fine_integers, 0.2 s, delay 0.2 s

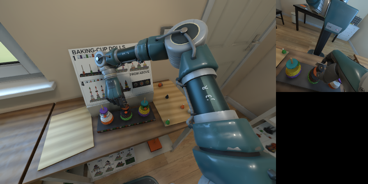R 448 -28 919, -5 -27 -96, -98 18 0, 14, tips 15 27 124, 15 67 125, 7 44 66, -10 42 59, -22 41 54. Base. Head -14 43. Camera 134 -22 1281, 71 -18 -69, -25 -97 0
44813,-2845,91851,18739,-22383,2611,1374,1532,2655,12427,1545,6675,12543,659,4382,6645,-1016,4202,5927,-2162,4107,5363,0,0,0,-2508,7519

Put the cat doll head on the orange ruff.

44789,-2818,90889,18745,-22382,2603,0,1606,3294,12284,1601,6162,12438,650,4387,6728,-1048,4143,5998,-2124,4106,5350,2,-20,-1,-2506,7519
